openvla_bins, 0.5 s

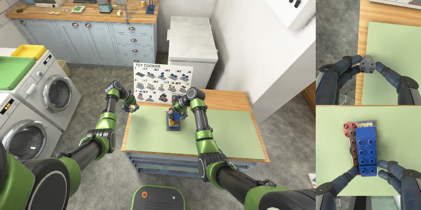R 124 76 923, 0 56 83, 100 -2 1, 38, tips 0 -28 146, 12 27 147, -12 27 147. L -185 34 1009, -1 56 83, 100 6 -3, 24, tips 0 21 145, 12 -21 147, -12 -19 147. Base. Camera 934, 0 -56 -83

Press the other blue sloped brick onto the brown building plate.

127 123 107 126 131 128 57 128 132 128 128 124 128 128 124 128 128 128 128 128 128 128 19 128 128 128 128 128 128 128 128 128 128 128 128
